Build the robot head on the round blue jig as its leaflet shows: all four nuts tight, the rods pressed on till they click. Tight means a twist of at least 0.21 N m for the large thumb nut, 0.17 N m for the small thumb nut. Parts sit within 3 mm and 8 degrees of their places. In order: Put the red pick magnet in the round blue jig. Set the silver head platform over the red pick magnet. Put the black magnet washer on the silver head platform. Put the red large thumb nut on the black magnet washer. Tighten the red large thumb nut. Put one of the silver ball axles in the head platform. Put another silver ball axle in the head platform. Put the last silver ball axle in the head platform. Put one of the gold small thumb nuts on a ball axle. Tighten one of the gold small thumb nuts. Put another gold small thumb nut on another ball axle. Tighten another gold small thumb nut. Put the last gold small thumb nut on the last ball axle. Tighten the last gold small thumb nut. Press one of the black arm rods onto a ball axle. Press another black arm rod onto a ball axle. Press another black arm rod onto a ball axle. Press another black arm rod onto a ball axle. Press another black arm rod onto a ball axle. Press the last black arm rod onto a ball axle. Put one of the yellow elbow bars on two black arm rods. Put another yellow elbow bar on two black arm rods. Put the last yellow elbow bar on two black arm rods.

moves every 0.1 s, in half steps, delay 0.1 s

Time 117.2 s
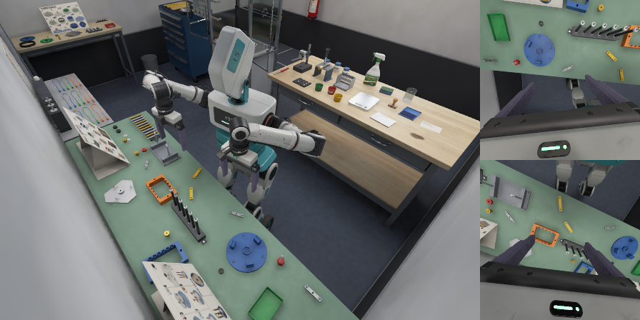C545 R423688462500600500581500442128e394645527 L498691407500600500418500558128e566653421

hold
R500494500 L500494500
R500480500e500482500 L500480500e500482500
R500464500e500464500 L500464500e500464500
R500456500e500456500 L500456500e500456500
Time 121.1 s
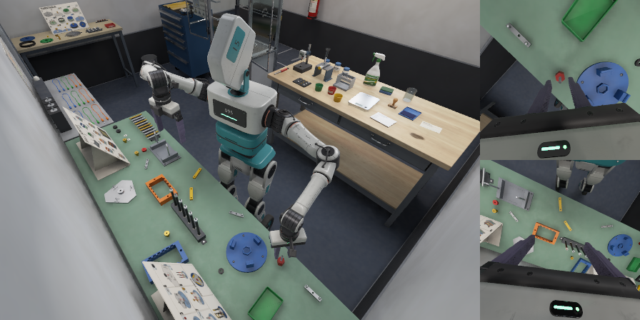C545 R423677462500600500581500442128e394634527 L543755359500600500401500487044e584673419

L499556502500496500500
L500538500
L500518500
hold
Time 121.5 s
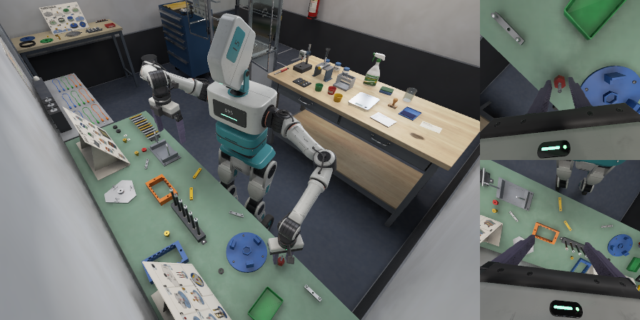C545 R423677462500600500581500442128e394634527 L543766359500600500401500485044e582676418

hold
L498498499500500500480
L498500499
L500500500
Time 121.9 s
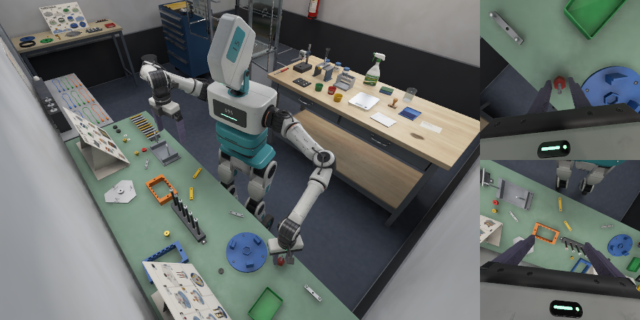C545 R423677462500600500581500442128e394634527 L542766359500600500401500485044e582676418

hold
hold
hold
L500496500
L500480500
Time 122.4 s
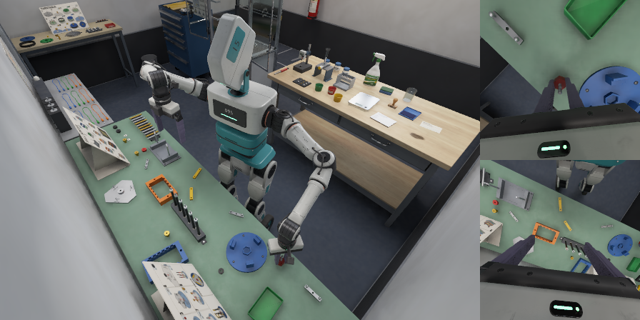C545 R423677462500600500581500442128e394634527 L543766359500600500401500485028e582676418

L500460500
L500442500
L500432500
L500440500e505478504
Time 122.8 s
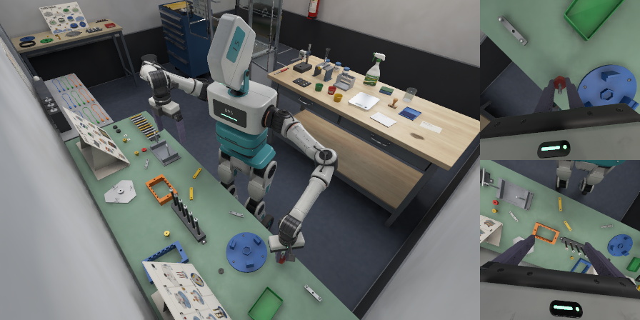C545 R423677462500600500581500442128e394634527 L543757359500600500401500485028e584672420

L500456500e504480505
R500500500 L500476500
hold
hold
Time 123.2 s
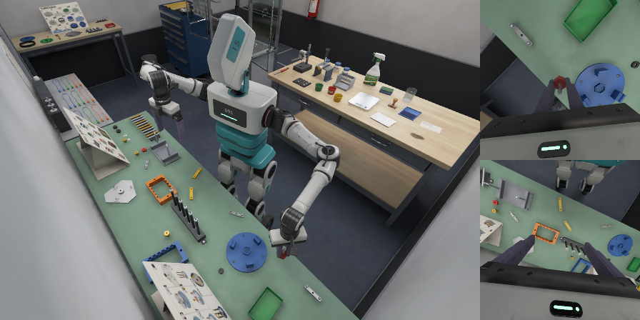C545 R423677462500600500581500442128e394634527 L543749359500600500401500485028e585670420

hold
L477498508
L450496518
L426496528500498500500
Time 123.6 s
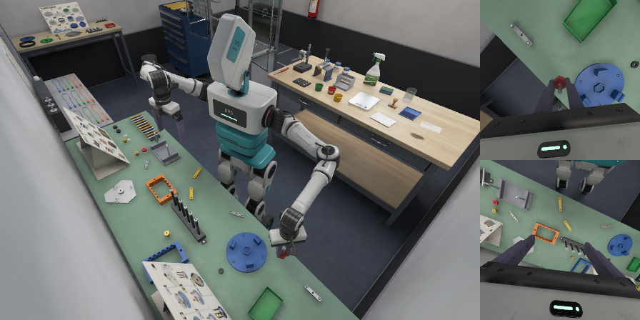C545 R423676462500600500581500442128e394634527 L539749360500600500401500485028e583669419

L409496533
L403498536500498500500
L403502536499496502500
L416508531e456494485
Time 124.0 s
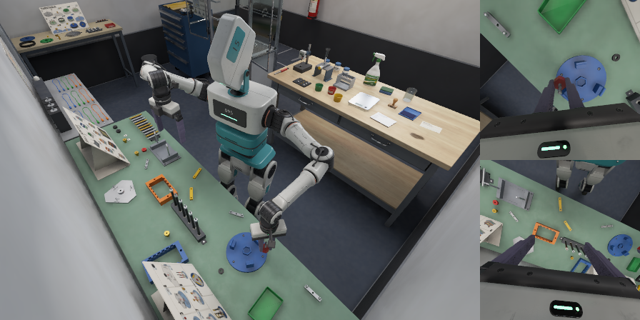C545 R423677462500600500581500442128e394634527 L520748367501600500401501483028e574668416

L435512525e459492488
L458518517502500501500e471502492
L476520510e482508494
L490512503
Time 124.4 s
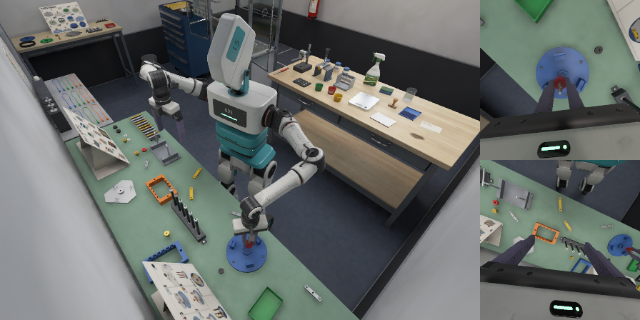C545 R423677462500600500581500442128e394634527 L507752372500600500402500482028e567668414

L497504500
hold
hold
hold
L500498500
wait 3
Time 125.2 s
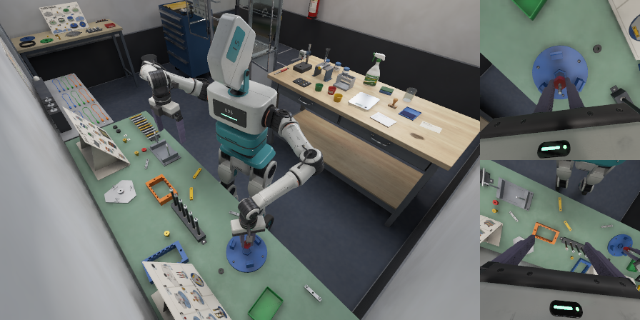C545 R423677462500600500581500442128e394633527 L506753372500600500402500482028e567669413

L500510500
L500522500500498500500
L501526498
L500524497
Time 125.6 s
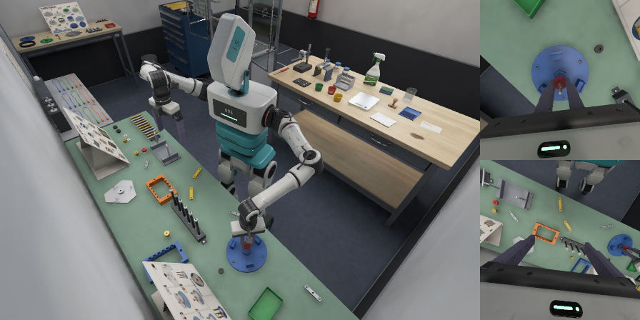C545 R423677462500600500581500442128e394633527 L506757372500600500402500481028e566670413

L498524499
L499524502
L502518501
L500512500
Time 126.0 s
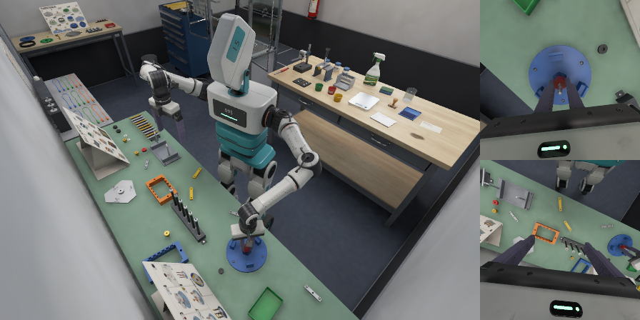C545 R423677462500600500581500442128e394633527 L506762372500600500402500481028e565672413

L500508500
L500508500
L500510500
L500508500
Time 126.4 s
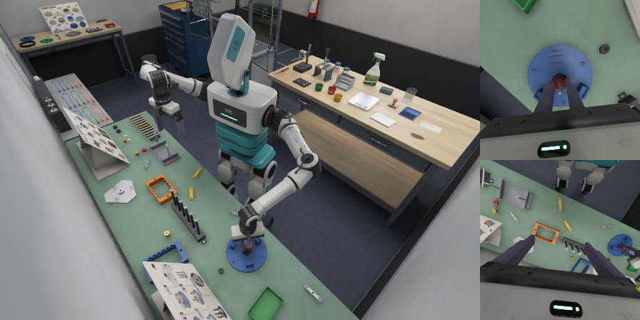C545 R423677462500600500581500442128e394633527 L506764372500600500402500481028e565673413

L500504500
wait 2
L500500500500500500516
hold
L500498500
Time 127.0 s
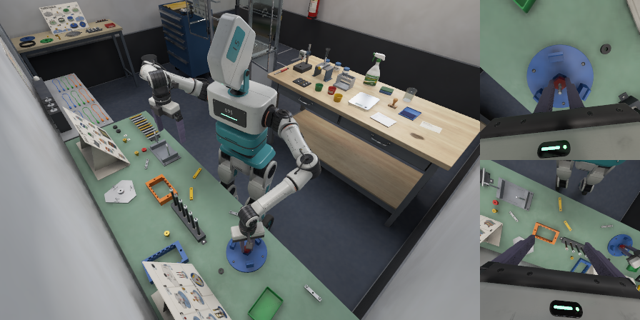C545 R423677462500600500581500442128e394634527 L506764372500600500402500481036e565673413

hold
hold
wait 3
L500474500
L500444500500500500506
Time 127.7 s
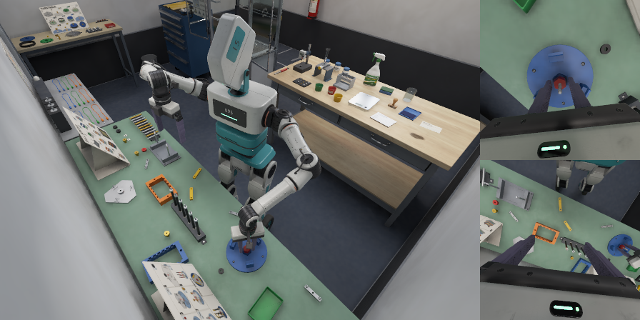C545 R423677462500600500581500442128e394634527 L506764372500600500402500481044e565673413

L504416495500496500500
L511408488500492500500
L529426467500484500500e506468505
L546456450501476498500e505484504
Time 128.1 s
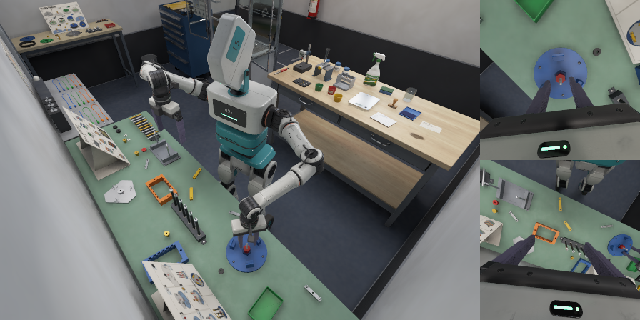C545 R423677462500600500581500442128e394634527 L508746370499600499403499477050e568666414

L545478448501478498500e499494502
L537490460500486500500e498500499
L519494477500494500500
hold
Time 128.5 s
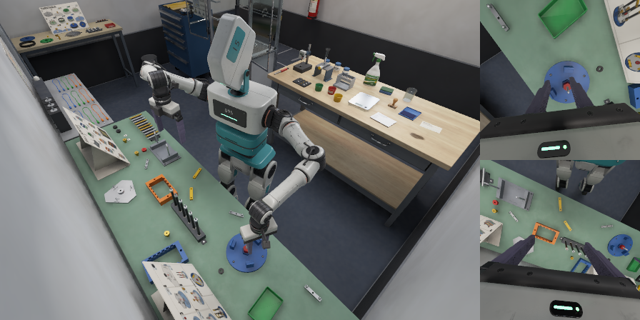C545 R423677462500600500581500442128e394634527 L517741360499600500407499464050e568665414

hold
hold
hold
B500500496
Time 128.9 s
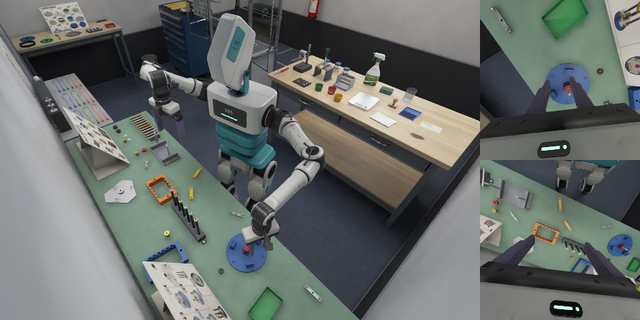C545 R423677462500600500581500442128e394634527 L517741360500600500407500464050e568666414

B501500488
L500500500 B502500479
L498500499 B502500470
R499500502 L497500500 B503500462
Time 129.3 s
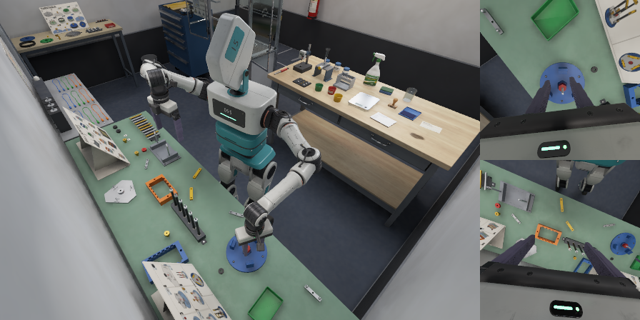C545 R419677467500600500578500437128e394634533 L506741359500600500405500469050e560666410

B503500455
L497500500 B504500449
B504500442
R499500502 B505500436
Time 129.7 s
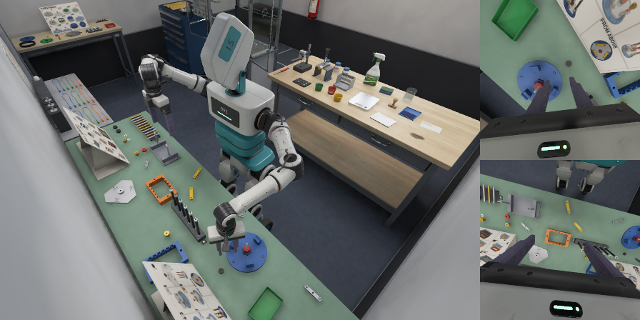C545 R409676480500600500567500426128e394634550 L478741360500600500401500484050e539666402

B505499431
B506499426
B506500423
L497500500 B506500421
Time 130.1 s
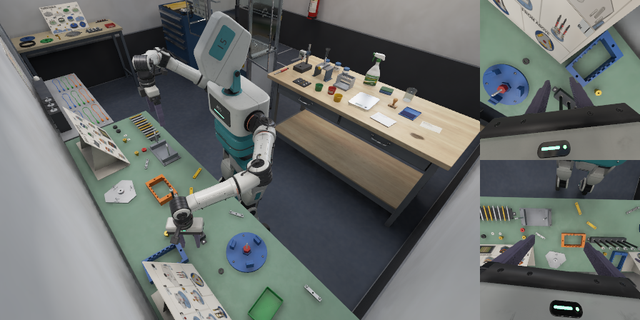C545 R397677502500600500549500413128e399634573 L438741369500600500400500507050e507666397

B506499419
B506499418
B506500419
R500500500 B506500420
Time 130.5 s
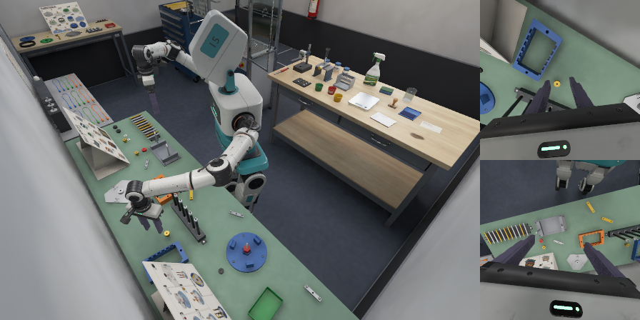C545 R391677528500600500526500403128e410634597 L398741389500600500405500531050e471666399

B506500422
B505499425
B505499430
B505500434
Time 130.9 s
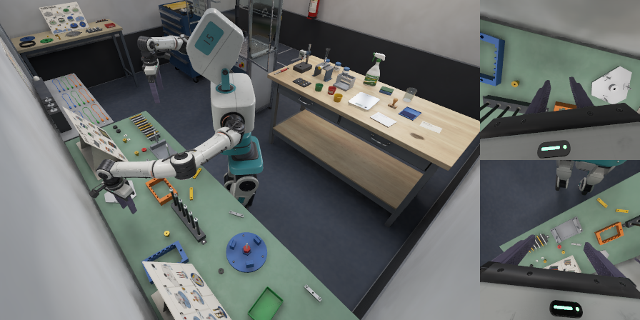C545 R391677553500600500503500400128e425634616 L366741416500600500415500552050e440666409

L501500498 B505500439
B504500446
L501500498 B503500453
B503500460
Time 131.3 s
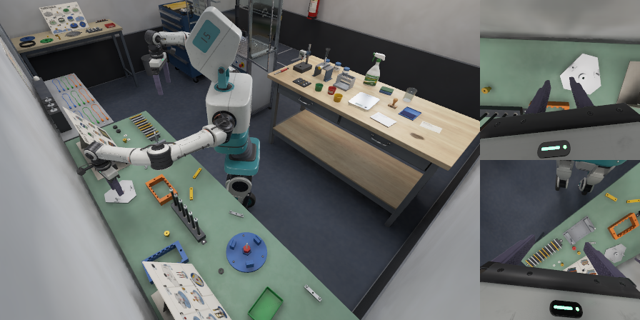C545 R395677571500600500486500401128e439634627 L347741440500600500424500566050e419666420

B503500467
R500500497 L500500497 B502500476
B501500484
R500500497 L502498497
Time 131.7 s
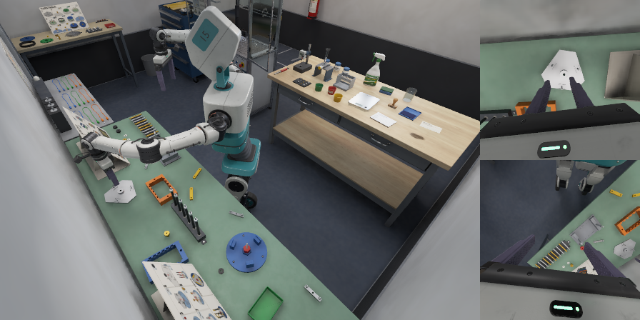C545 R397677579500600500478500402128e446634631 L339741452500600500430500571050e410666427

hold
hold
L500502500
hold
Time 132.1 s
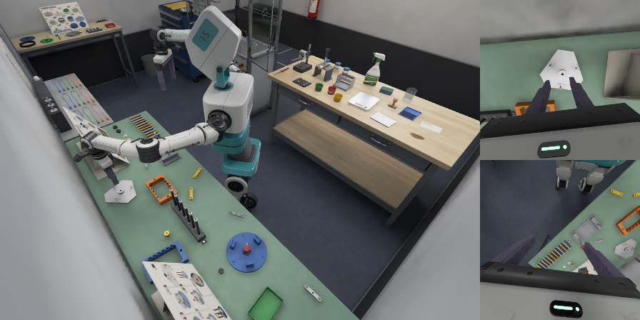C545 R397677579500600500478500402128e446634631 L340741452500600500430500571050e410666427

hold
hold
L499522504
L497546508
L497558508
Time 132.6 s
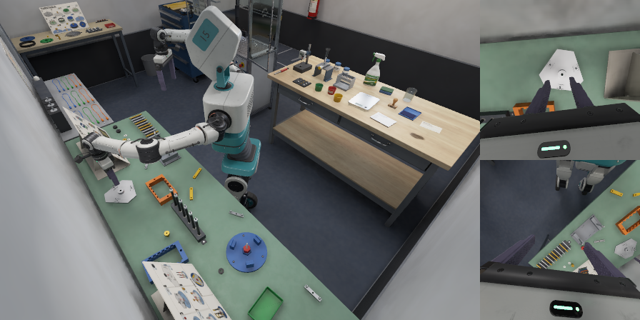C545 R397677579500600500478500402128e446634631 L339746453500600500430500571050e409668427

L499558509
L497548508
L496534505
L499518502
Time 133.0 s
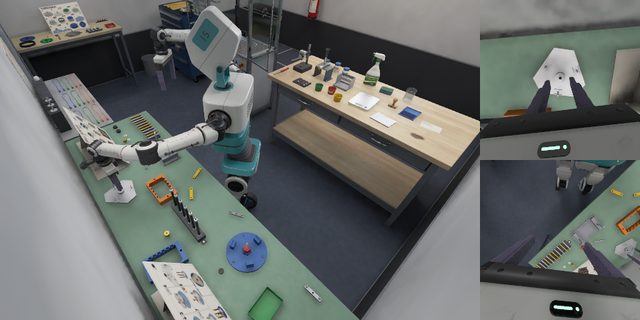C545 R397677579500600500478500402128e446634631 L339757454500600500430500571050e407672429

hold
hold
hold
hold
L500514500
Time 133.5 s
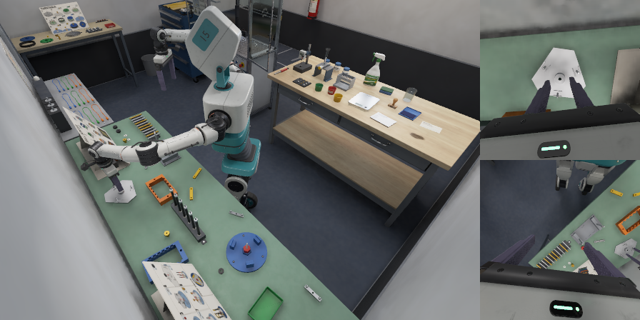C545 R397677579500600500478500402128e446634631 L339757454500600500430500571050e407672429

L500528500
L500538500
L500540500
L500532500
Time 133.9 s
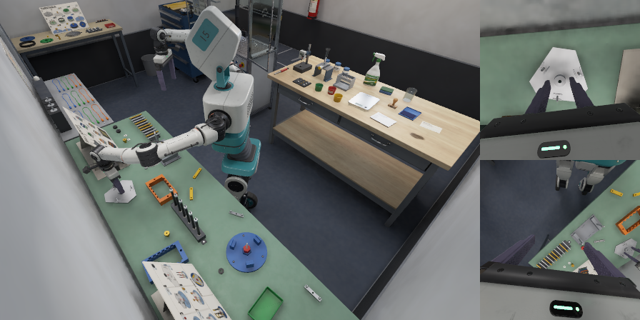C545 R397677579500600500478500402128e446634631 L339765454500600500430500571050e406675430

L500522500
hold
hold
L500500500500500500460
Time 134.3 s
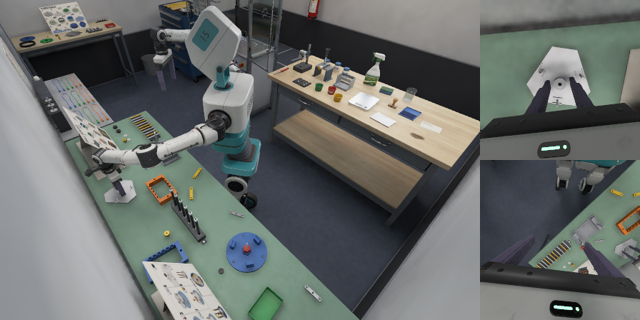C545 R397677579500600500478500402128e446634631 L339767454500600500430500571050e406677430

L500500500500500500460
L500500500500500500460
L500500500500500500461
hold
hold
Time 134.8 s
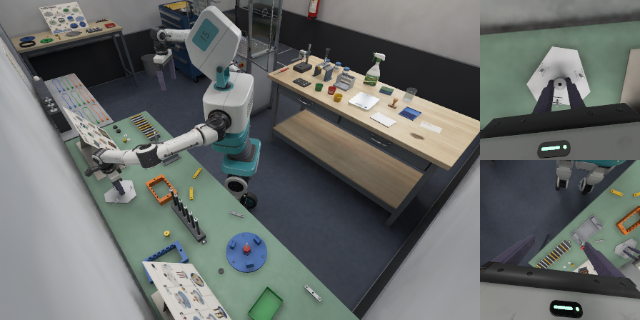C545 R397677579500600500478500402128e446634631 L339767454500600500430500571031e406677430

L500498500
L500480500
L500460500
L499438502
L499426502
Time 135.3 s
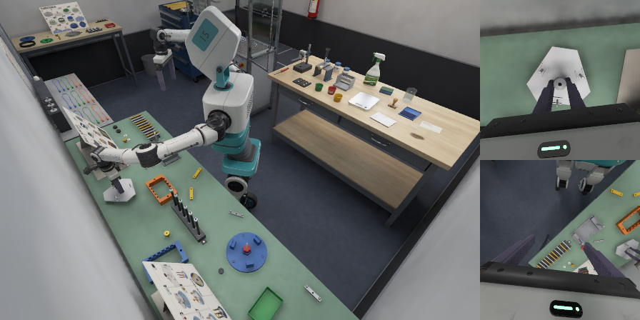C545 R397677579500600500478500402128e446634631 L339760454500600500430500571031e407674429

L500434500e506468495
L500452500
L500474500
hold
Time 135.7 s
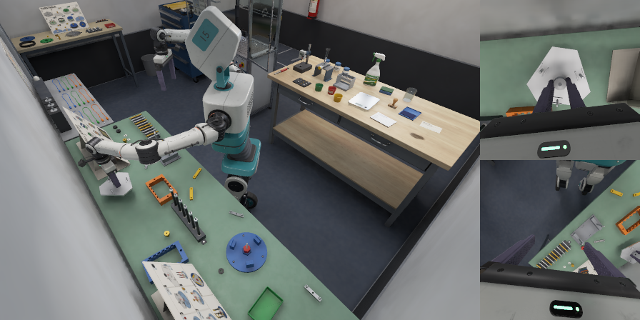C545 R397677579500600500478500402128e446634631 L339750454500600500430500571031e408669428

hold
L518484506500506500500
L538466513500514500500
L553448519499522502500
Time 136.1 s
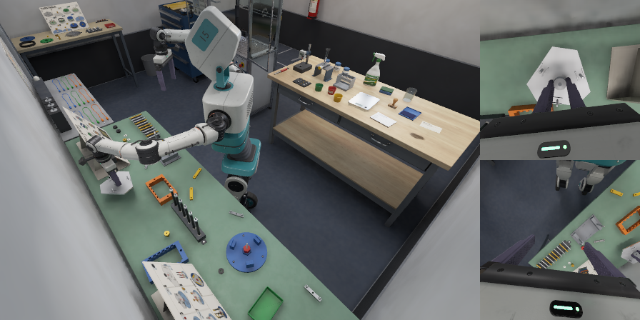C545 R397677579500600500478500402128e446634631 L343747455500600500434500575031e410667425

L564440524500530500500
L573434526501538498500
L579430528501544498500
L579430528500546497500
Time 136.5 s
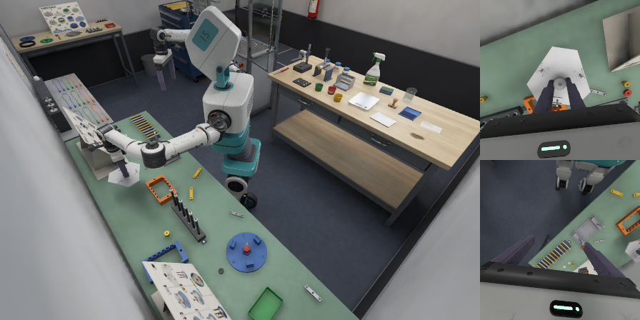C545 R397677579500600500478500402128e446634631 L358733461499600500457500590031e419664417

L576432528500544497500
L567438527501536498500e523484485
L559448521501528498500e521484488
L550458516500520497500
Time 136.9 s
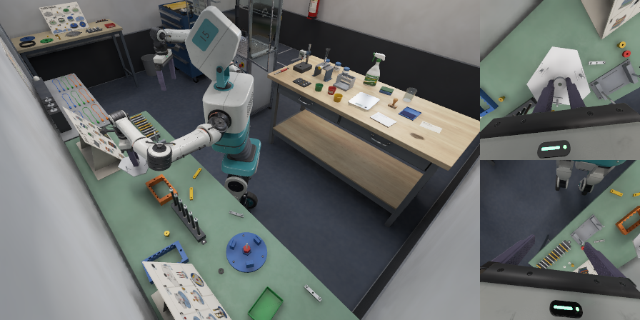C545 R397677579500600500478500402128e446634631 L373720466499600500483500599031e425661413

L537468514498514499500
L519480509
L506492502501502498500
hold
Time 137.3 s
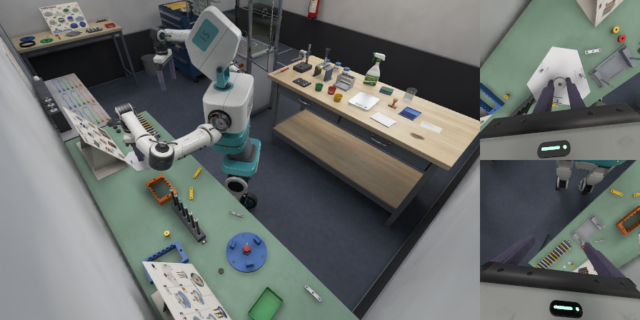C545 R397677579500600500478500402128e446634631 L378716468500600500489500599031e426660412

hold
B499500501
B494500506
B484500516
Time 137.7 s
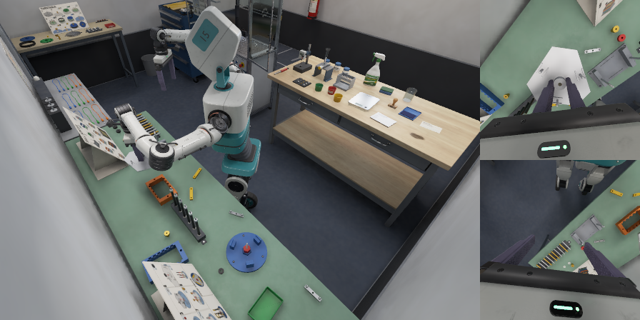C545 R397677578500600500479500402128e446634630 L379716467500600500489500599031e428660411

B473499528
B462499540
R505498496 B452498549
L504496498 B445497557
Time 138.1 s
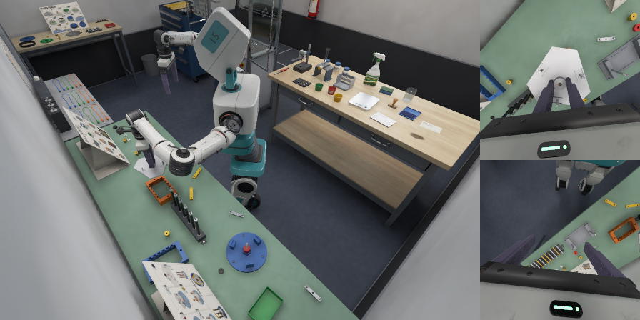C545 R408677564500600500490500400128e450634621 L402717452501600500478500597031e457660402

R503498500 B439496562
R502498501 B436496566
B435496567
B436496567
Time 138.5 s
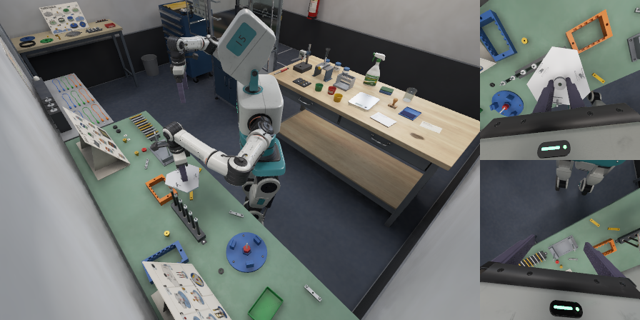C545 R431677542500600500510500401128e460634607 L447716431500600500459500591031e511660393

B438496564
B443497560
B450497553
B458498544
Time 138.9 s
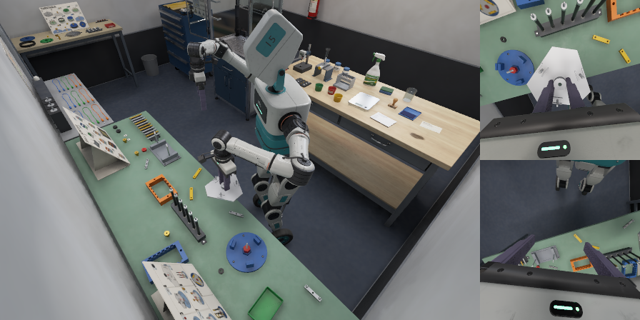C545 R455676527500600500528500404128e472634596 L491716421500600500443500582031e561660395

R496502502 B468499533
B479500522
B490500511
R496502502 L494500501 B502500507
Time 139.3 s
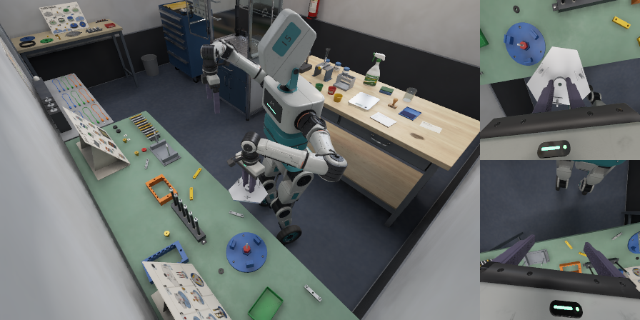C545 R466676522500600500535500406128e477634592 L510716419500600500437500577031e581660399

B515500513
B529501526
R496502495 B541502538
L498500496 B550502547
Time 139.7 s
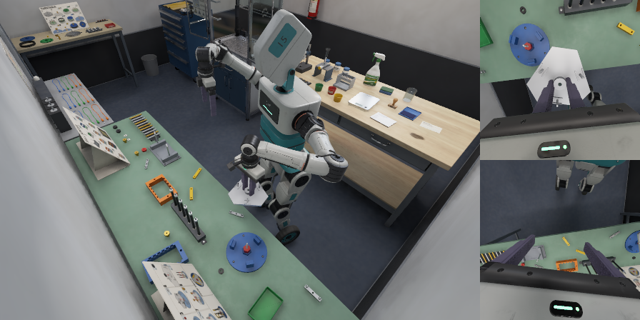C545 R456676510500600500542500409128e463634581 L507716410500600500432500573031e580660395

L500498497 B556502553
B560503556
B561504557
B559503555
